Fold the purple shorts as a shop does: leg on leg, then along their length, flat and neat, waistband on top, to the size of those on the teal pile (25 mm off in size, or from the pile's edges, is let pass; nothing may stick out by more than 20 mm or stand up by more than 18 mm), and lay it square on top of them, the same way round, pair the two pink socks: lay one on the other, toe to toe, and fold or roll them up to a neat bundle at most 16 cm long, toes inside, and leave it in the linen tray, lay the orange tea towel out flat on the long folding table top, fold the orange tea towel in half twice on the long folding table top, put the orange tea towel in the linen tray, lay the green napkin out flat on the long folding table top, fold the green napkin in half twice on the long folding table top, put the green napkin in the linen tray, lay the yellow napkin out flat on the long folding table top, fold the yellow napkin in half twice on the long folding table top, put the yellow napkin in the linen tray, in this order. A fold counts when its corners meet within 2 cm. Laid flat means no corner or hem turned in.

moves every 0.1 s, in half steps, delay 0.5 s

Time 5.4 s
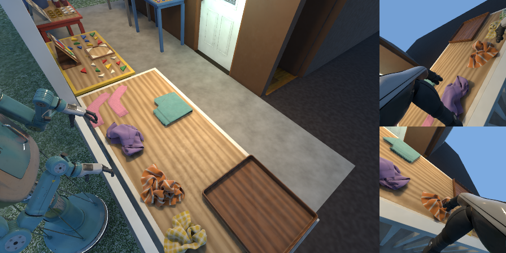C550 R394731358500600500595500532096t515488623i521606624m504606625e344709287 L363706422500600500405500468096t515512623i521394624m504394625e296713428

hold
B502500505
B506501518
B511503536
B516505551
B519505560
B520505564
B519505561
B516505553
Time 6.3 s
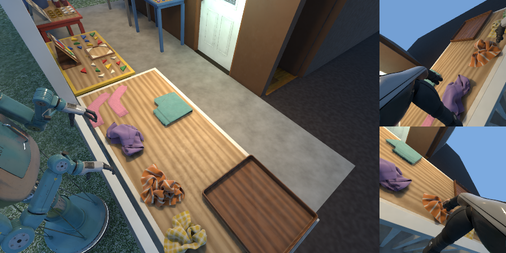C550 R396731364500600500593500537096t515488623i521606624m504606625e349709292 L362706427500600500407500463096t515512623i521394624m504394625e294713430

B512504540
B507502523
hold
hold
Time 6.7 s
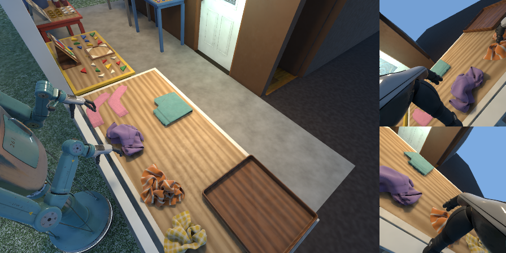C550 R400731390500600500585500553096t515488623i521606624m504606625e367709310 L354706445500600500415500447096t515512623i521394624m504394625e287713435

hold
hold
hold
hold
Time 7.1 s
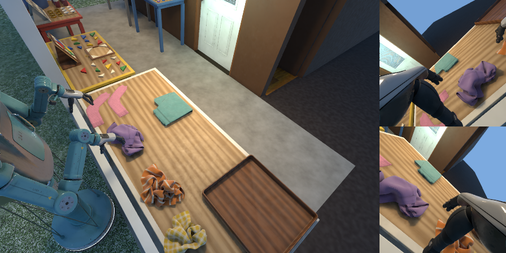C550 R399731402500600500580500560096t515488623i521606624m504606625e373709319 L350706453500600500420500440096t515512623i521394624m504394625e283713437

hold
L510522497500508500500t500498501i500502501m500502500e478500519
L521548498500516500500t500493501i500507501m500508500e458498533
L532576497500524500500t500489501i500511501m500512500
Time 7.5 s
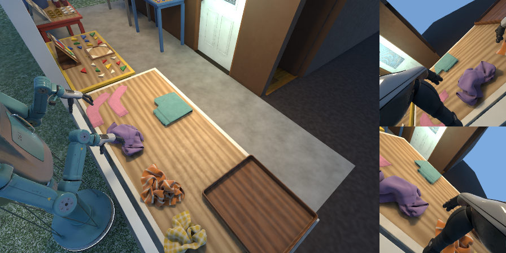C550 R399731401500600500580500560096t515488623i521606624m504606625e373709318 L350706452500600500420500440096t515512623i521394624m504394625e283713437

L540594493498528499500t500488500i500513500m500512500
L546604489498532499500t500488500i500511500m500512500
L547604491501534498500t500488500i500511500m500512500
L547604491501534498500t500488500i500511500m500512500
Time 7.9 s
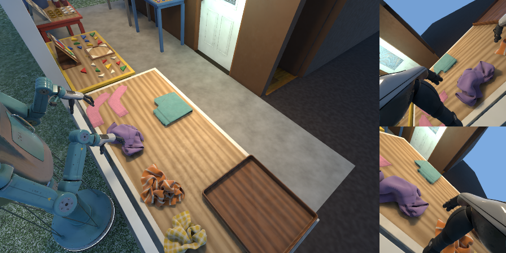C550 R399731401500600500580500560096t515488623i521606624m504606625e373709318 L352711452500600500417500445096t515509624i521398625m504397625e280713441

L547604488498534499500t500489500i500506500m500502500
L546602489498534499500t500499500i500501500m500501500
L543600490500532497500t500499500i500502500m500501500
L533582492500526497500t501487498i500511499m500508499
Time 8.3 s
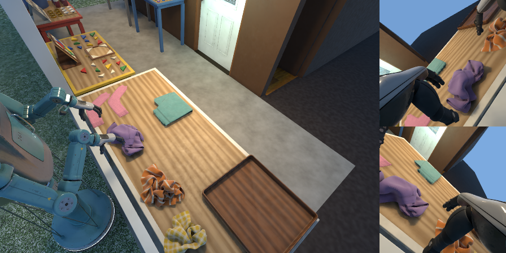C550 R399731401500600500580500560096t515488623i521606624m504606625e373709318 L361731450499600500407499464066t515494624i521413626m504413625e273713441

L523558492500518497500t500499500i500502500m500502500
L514528495i500498500m500501500
L505510496
hold
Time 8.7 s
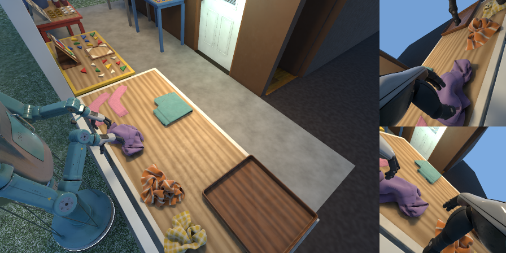C550 R399731401500600500580500560096t515488623i521606624m504606625e373709318 L370752448499600500401499487053t515487624i521419626m504418625e275713442

hold
L506518499500506500500t500497500i500503500m500503500
L511536498500512500500t500496500i500502500m500501500
L514556501500516500500t501484498i500510499m500505499
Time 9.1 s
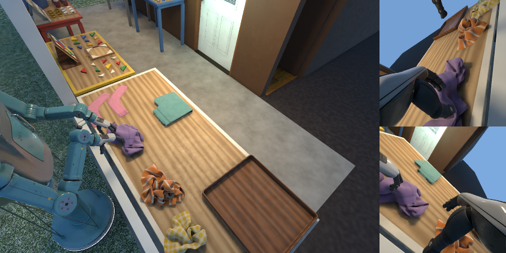C550 R399731401500600500580500560096t515488623i521606624m504606625e373709318 L373760447500600500400500495048t515485624i521421625m504421625e278712443

L514570501500520500500t500499500i500501500m500501500
L513576502500516500500t501488497i500509498m500506499
L510572503500510500500t499505501i500498501m500501501
L506558502i500498501
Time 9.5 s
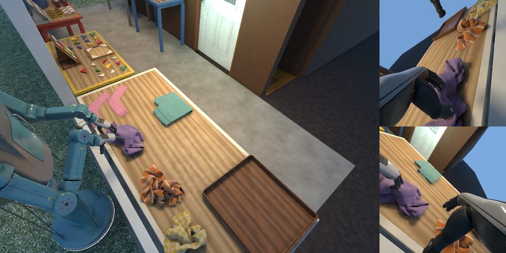C550 R399731401500600500580500560096t515488623i521606624m504606625e373709318 L375764447500600500400500499046t515483624i521423625m504423625e279712443

L502542504501502498500i500496501
L502522501
hold
L500500500
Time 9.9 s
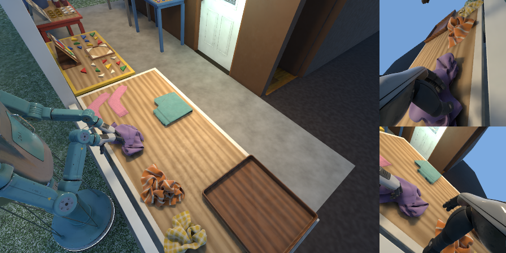C550 R399731401500600500580500560096t515488623i521606624m504606625e373709318 L377779447499600499401499510030t516474623i521430625m504427625e286710444

hold
hold
L499502502
L497506500
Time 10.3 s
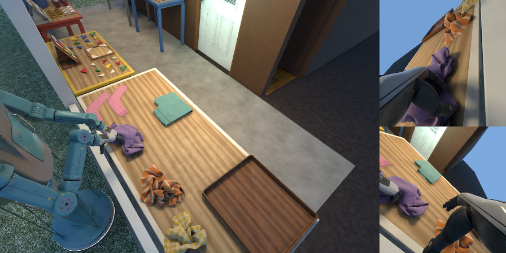C550 R399731401500600500580500560096t515488623i521606624m504606625e373709318 L378784448500600500401500511039t515480625i521426626m504426626e288710443

L497510500
L497512500
L499512502
L499510502
L499510502
L497510500
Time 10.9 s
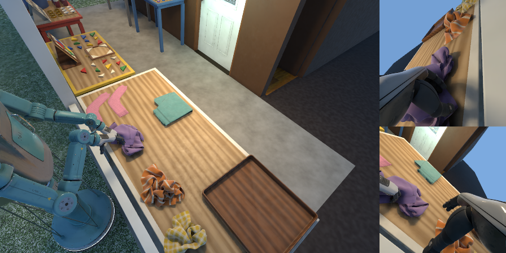C550 R399731401500600500580500560096t515488623i521606624m504606625e373709318 L377786448500600500401500511039t515480625i521426626m504426626e288710443

L497510500
L497512500
L500500500
Lm500499500
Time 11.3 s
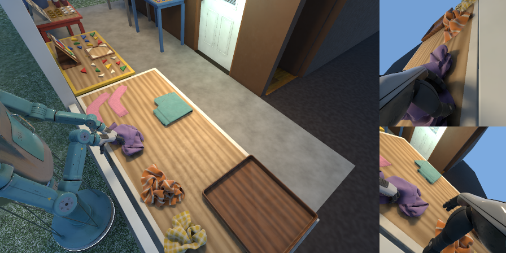C550 R399731401500600500580500560096t515488623i521606624m504606625e373709318 L377788448500600500401500511039t515480625i521426626m504426626e289709443

hold
hold
hold
hold
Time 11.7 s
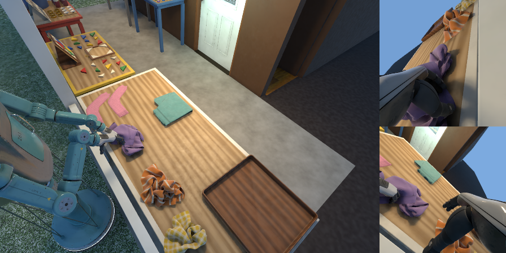C550 R399731401500600500580500560096t515488623i521606624m504606625e373709318 L377788448500600500401500511040t515481625i521426626m504426625e290709442

hold
Lt501501500
hold
L498502499t501501499m500500499
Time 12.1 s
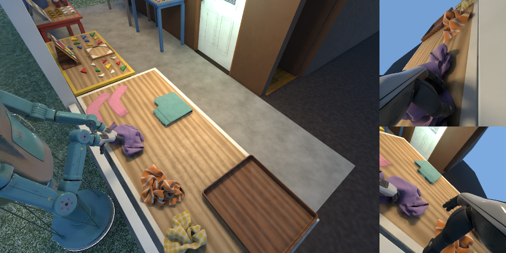C550 R399731401500600500580500560096t515488623i521606624m504606625e373709318 L377788448500600500401500511040t515481625i521426626m504425625e289709443

L498504499
hold
L500504500t500501500
Lt500498500i500503499
Lt500493500i500506499m500501500
Lt501488499i500509499m500503500
L500504500t501487498i500508499m500504500
Lt501493499i500504499
Lt500499500i500501500m500502500
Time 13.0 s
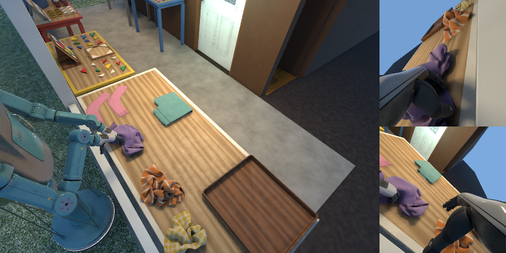C550 R399731401500600500580500560096t515488623i521606624m504606625e373709318 L377788448500600500401500511040t515481624i521426625m504425624e289709442

Lt500502501
Lm500501501
Lt501490498i500507499m500505500
L498506499t502477492i499516495m500510498
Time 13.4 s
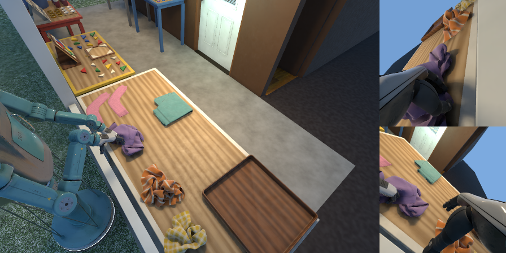C550 R399731401500600500580500560096t515488623i521606624m504606625e373709318 L377788448500600500401500511022t516469622i521435624m504429624e290709442

Lt503469487i499521492m500513496
Li499517493m500511497
Lt503479490i499517494m500508498
L499504502t503478489i499518493m500507498
Lt504477488i500519492m500507498
L499506502500500503500t505476488i502521491m501507498
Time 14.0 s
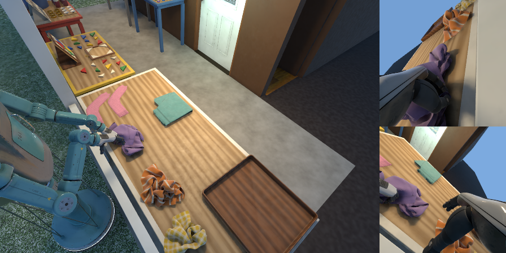C550 R399731401500600500580500560096t515488623i521606624m504606625e373709318 L377789448500600500401500511001t516457620i521443622m504439623e290709442

Lt505475487m501507498
Lt504474487i501522490m501508497
Li498522490m500508497
Lt503473486i498523490m500508497
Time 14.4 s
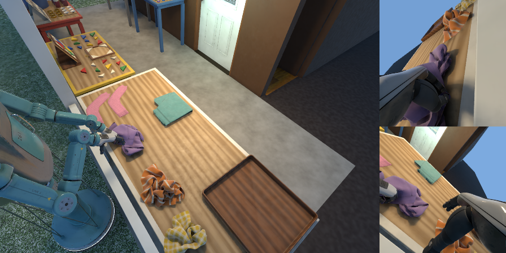C550 R399731401500600500580500560096t515488623i521606624m504606625e373709318 L377789448500600500401500511000t514457620i516443623m504443622e290709442

Li498523489m500509496
L497506500t503472485i498524489
Lm500509496
Li499524488
Lt504471484i499524488
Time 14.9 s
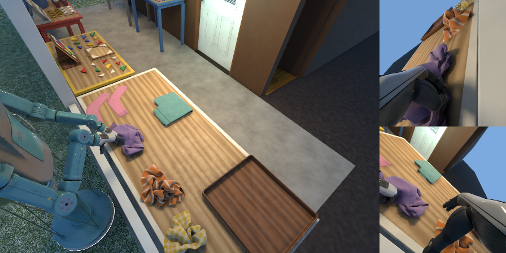C550 R399731401500600500580500560096t515488623i521606624m504606625e373709318 L377789448500600500401500511000t517457621i522444625m504445623e290709442

L496506502t504470484m501509496
hold
Li498525488
Lm501509496
hold
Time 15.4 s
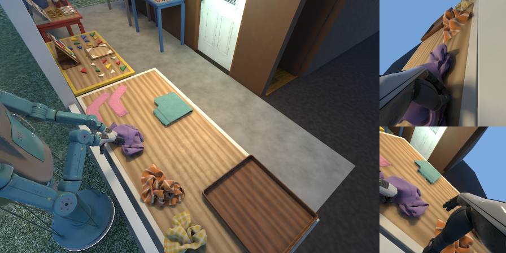C550 R399731401500600500580500560096t515488623i521606624m504606625e373709318 L377788448500600500401500511000t516458622i521444625m503446623e290709442

L497506500t504469483
L500494503500500500500
L499480504i499526487m501509495
L500460507
L503438510
L508420513500498497500
L515416514499498494500m500510495
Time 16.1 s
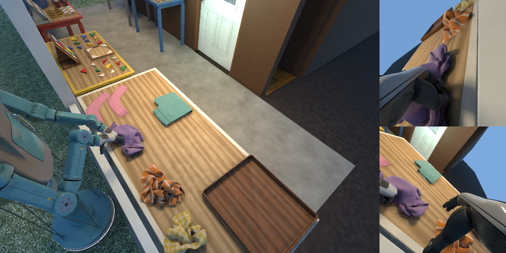C550 R399731401500600500580500560096t515488623i521606624m504606625e373709318 L377788448500600500401500511000t516458622i520444625m504447624e290709443

L518418516499500494500
L522420521499500494500
L522420524499500494500
L523420522499500494500
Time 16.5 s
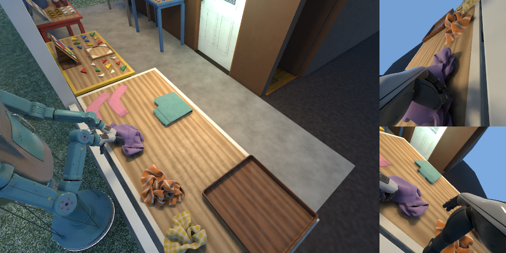C550 R399731401500600500580500560096t515488623i521606624m504606625e373709318 L377778450500600500401500511000t516458622i521444626m505447624e285709446

L522418521500500493500
L520418520500500493500
L517418518499500492500
L512418517497500488500
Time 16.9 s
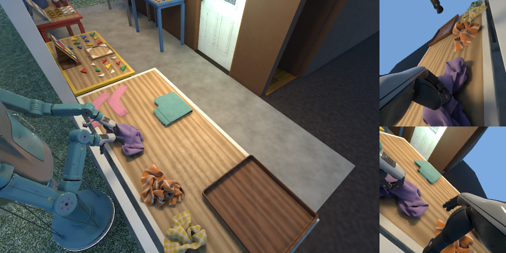C550 R399731401500600500580500560096t515488623i521606624m504606625e373709318 L381761453504600499401504510000t516458622i521444626m504447624e285707450

L512416517499500484500
L511418516499500484500
L511418516498500483500
L511418516498502483500
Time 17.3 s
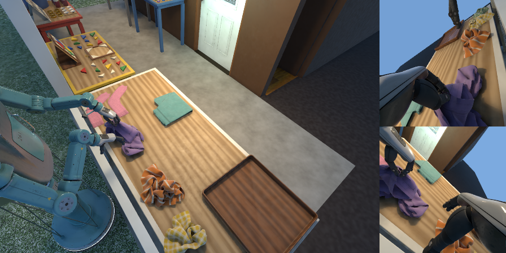C550 R399731401500600500580500560096t515488623i521606624m504606625e373709318 L386744458509600499401509510000t516458622i521444626m504447624e287704455

L511418516498502483500
L511416516498500483500
L509414514498500483500
L510416513498500483500
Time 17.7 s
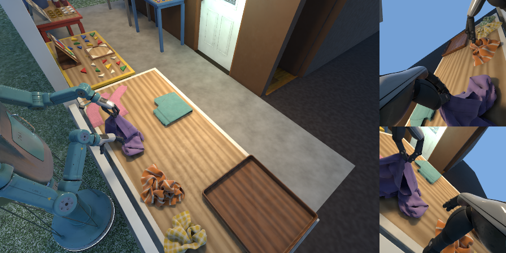C550 R399731401500600500580500560096t515488623i521606624m504606625e373709318 L388727461520598498403520510000t516458622i521444626m504447624e287701459

L510416513499500482500
L512416511499500482500
L510420510499500484500
L507436508498500489500
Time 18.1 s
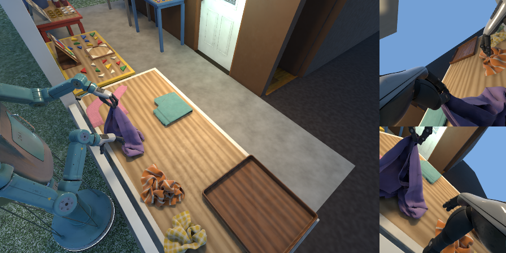C550 R399731401500600500580500560096t515488623i521606624m504606625e373709318 L391709464532595496406532510000t516457622i521444626m504447624e288698463

L504458505500500493500
hold
hold
L500500500
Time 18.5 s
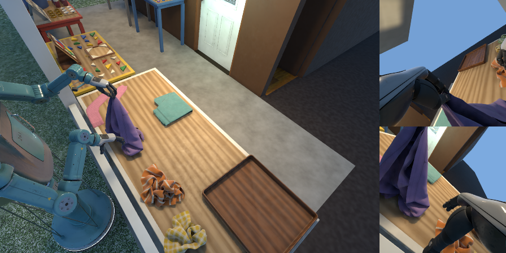C550 R399731401500600500580500560096t515488623i521606624m504606625e373709318 L394692467543590495411544510000t516457622i521444626m504447624e291694466

hold
hold
hold
hold
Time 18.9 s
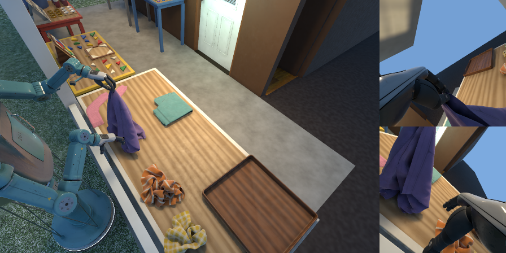C550 R399731401500600500580500560096t515488623i521606624m504606625e373709318 L395684468547588495412547510000t516457622i521444626m504447624e292693467

hold
hold
hold
hold
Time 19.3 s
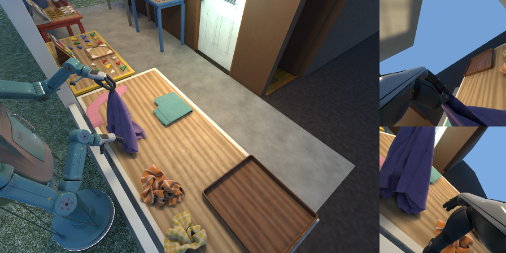C550 R399731401500600500580500560096t515488623i521606624m504606625e373709318 L395684468547588495412547510000t516457622i521444626m504447624e292693467

L502476501498500496500
L502450501499498492500
L502422501498498486500e519486504
L502406501499498482500
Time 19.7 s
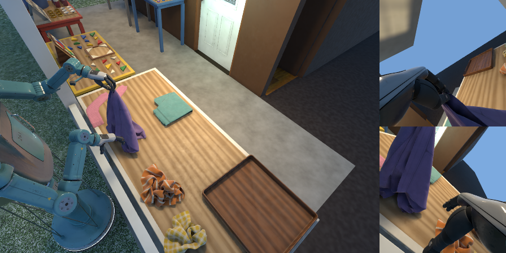C550 R399731401500600500580500560096t515488623i521606624m504606625e373709318 L395684468547588495412547510000t516457622i521444626m504447624e292693467

L503398500499498482500
L506396499499498482500t504469483
L508398499499498482500
L507398500499498482500
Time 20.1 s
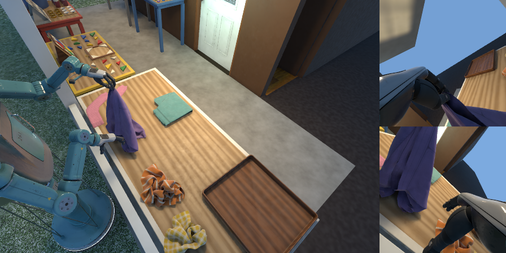C550 R399731401500600500580500560096t515488623i521606624m504606625e373709318 L395678468551586495414551509000t516457622i521444626m504447624e294691468

L507396500499498482500
L506394502497498480500t504469483
L506396502497498480500
L506402502499498482500
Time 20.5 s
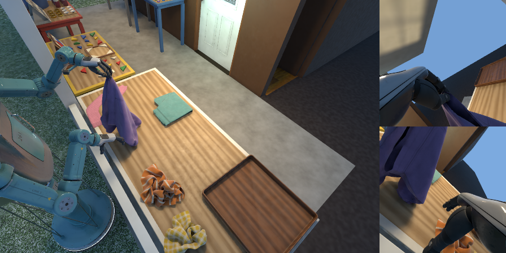C550 R399731401500600500580500560096t515488623i521606624m504606625e373709318 L397657468562578495422562507000t516457622i521444626m504447624e300685470

L504420501499498484500
L503444502498498489500i498528486
L502472501
hold
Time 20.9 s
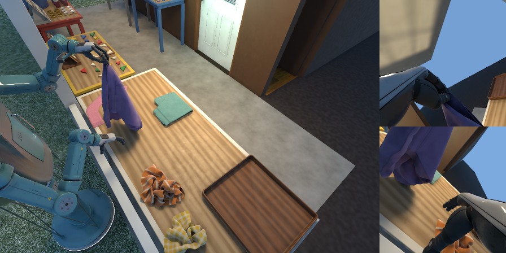C550 R399731401500600500580500560096t515488623i521606624m504606625e373709318 L399635468572570494431572504000t517457622i521444626m504447624e307676472

L500498500501500498500m501510495
Lt504468482
hold
hold
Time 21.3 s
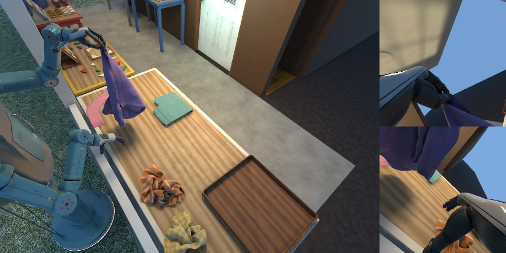C550 R399731401500600500580500560096t515488623i521606624m504606625e373709318 L400620469578563494438578503000t516457622i521444626m504447624e310670472

hold
hold
hold
hold
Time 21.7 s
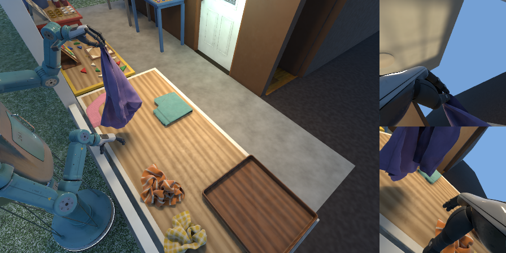C550 R399731401500600500580500560096t515488623i521606624m504606625e373709318 L400619469578562495438579503000t517457623i521444626m505447624e310670472

hold
hold
hold
hold
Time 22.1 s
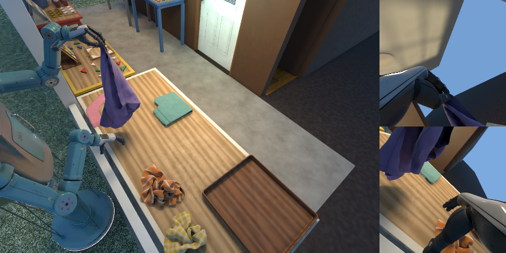C550 R399731401500600500580500560096t515488623i521606624m504606625e373709318 L400619469578562495438579503000t517457623i521444626m505447624e310670472

hold
hold
hold
hold
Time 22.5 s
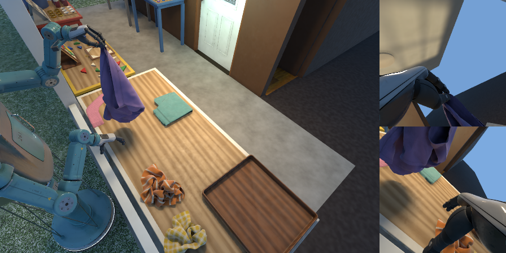C550 R399731401500600500580500560096t515488623i521606624m504606625e373709318 L400619469578562495438579503000t517457623i521444626m505447624e310670472

hold
hold
hold
hold
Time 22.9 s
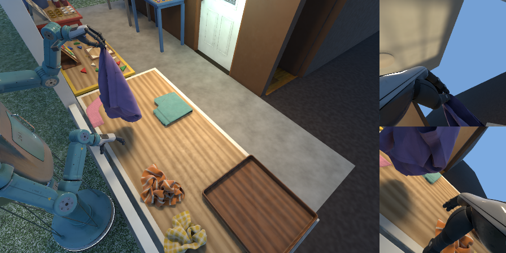C550 R399731401500600500580500560096t515488623i521606624m504606625e373709318 L400619469578562495438579503000t517457623i521444626m505447624e310670472

hold
hold
hold
hold
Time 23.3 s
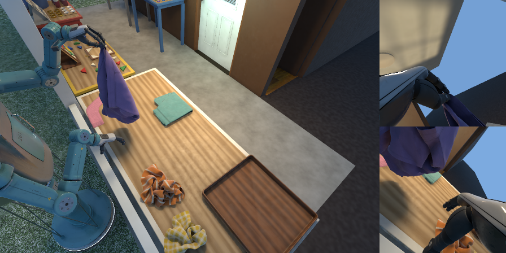C550 R399731401500600500580500560096t515488623i521606624m504606625e373709318 L400619469578562495438579503000t517457623i521444626m505447624e310670472

hold
hold
hold
hold
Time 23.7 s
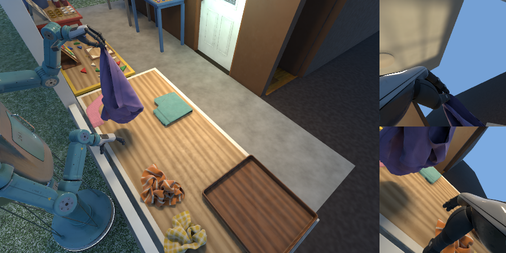C550 R399731401500600500580500560096t515488623i521606624m504606625e373709318 L400619469578562495438579503000t517457623i521444626m505447624e310670472

hold
hold
hold
hold
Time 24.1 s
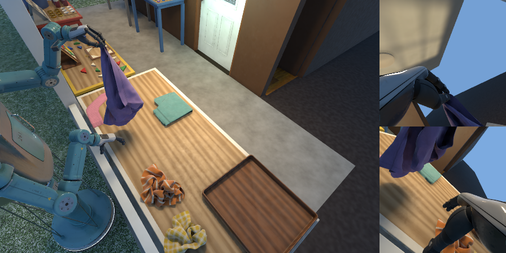C550 R399731401500600500580500560096t515488623i521606624m504606625e373709318 L400619469578562495438579503000t517457623i521444626m505447624e310670472

hold
hold
hold
hold
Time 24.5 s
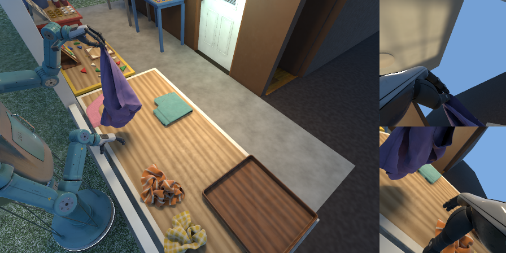C550 R399731401500600500580500560096t515488623i521606624m504606625e373709318 L400619469578562495438579503000t517457623i521444626m505447624e310670472

hold
hold
hold
hold
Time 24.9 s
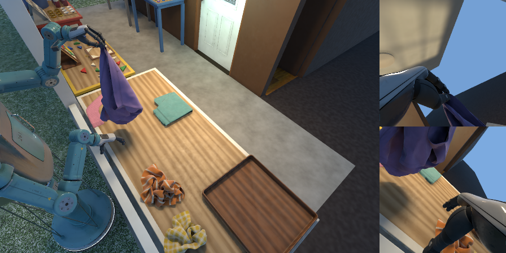C550 R399731401500600500580500560096t515488623i521606624m504606625e373709318 L400619469578562495438579503000t517457623i521444626m505447624e310670472

hold
hold
hold
hold
